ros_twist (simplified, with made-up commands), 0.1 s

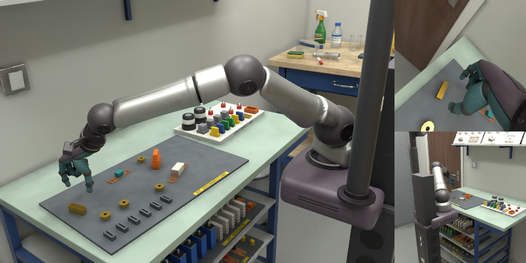R 573 509 88, 0 -1 -100, 98 18 -1, 39, tips 15 9 124, 15 84 126, 6 43 74, -10 40 66, -21 39 60. Base. Camera -256 1037 654, 56 -72 -41, -80 -60 -4

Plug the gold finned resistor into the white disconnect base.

twist: {linear: {x: -0.009, y: 0.021, z: -0.078}, angular: {x: 0.00, y: 0.00, z: 0.00}}
gripper: {position: 0.039}
thumb: {thumb_x: 0.000, thumb_y: 0.000, thumb_z: 0.000}
index: {index_x: 0.000, index_y: 0.000, index_z: 0.000}
middle: {middle_x: 0.000, middle_y: 0.000, middle_z: 0.000}
ring: {ring_x: 0.000, ring_y: 0.000, ring_z: 0.000}
little: {little_x: 0.000, little_y: 0.000, little_z: 0.000}
cmd_vel: {linear: {x: 0.000, y: 0.000}, angular: {z: 0.00}}
